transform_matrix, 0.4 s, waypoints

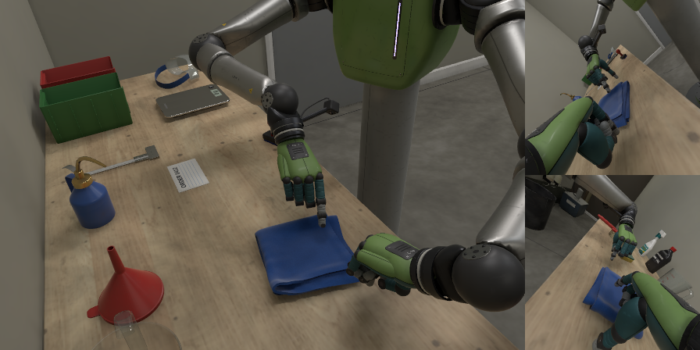R 511 127 950, 11 17 -98, 53 82 21, 72, tips 15 -12 123, 15 105 124, 6 43 75, -10 40 67, -22 38 63. L 589 308 942, 8 -34 -94, 26 91 -31, 0, tips 21 -44 80, 17 -47 124, 6 -43 75, -10 -40 66, -22 -39 60. Camera 987 522 1476, -55 -61 -58, -70 71 -9
right matrix: -0.843 0.527 0.108 0.511 0.538 0.825 0.174 0.127 0.003 0.205 -0.979 0.950; gripper: 0.072; thumb: 0.015 -0.012 0.123; index: 0.015 0.105 0.124; middle: 0.006 0.043 0.075; ring: -0.010 0.040 0.067; little: -0.022 0.038 0.063
left matrix: -0.961 0.263 0.081 0.589 0.221 0.914 -0.340 0.308 -0.163 -0.309 -0.937 0.942; gripper: 0.000; thumb: 0.021 -0.044 0.080; index: 0.017 -0.047 0.124; middle: 0.006 -0.043 0.075; ring: -0.010 -0.040 0.066; little: -0.022 -0.039 0.060

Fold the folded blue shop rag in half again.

right matrix: -0.840 0.530 0.113 0.508 0.542 0.822 0.174 0.131 -0.001 0.207 -0.978 0.950; gripper: 0.062; thumb: 0.015 -0.004 0.125; index: 0.015 0.098 0.126; middle: 0.006 0.043 0.074; little: -0.021 0.038 0.061
left matrix: -0.955 0.287 0.072 0.585 0.245 0.904 -0.350 0.304 -0.166 -0.316 -0.934 0.942; gripper: 0.001; thumb: 0.022 -0.045 0.081; ring: -0.010 -0.040 0.067
